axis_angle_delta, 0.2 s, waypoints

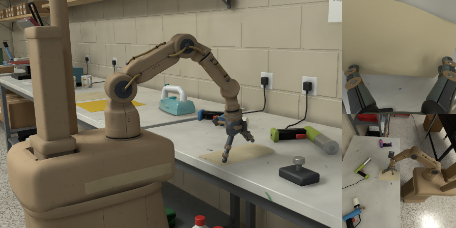R 451 -73 20, 20 5 -98, 94 28 21, 106, tips 0 -83 109, 10 83 111, -10 81 111. Camera -465 -1129 445, 51 83 -20, 85 -53 -4

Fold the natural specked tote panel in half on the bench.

position: -0.9 0.9 0.2; rotation: 0.04 -0.03 1.00 9.0; thumb: 0.0 0.7 0.5; index: 0.0 -0.4 0.2; middle: 0.0 -0.4 0.3
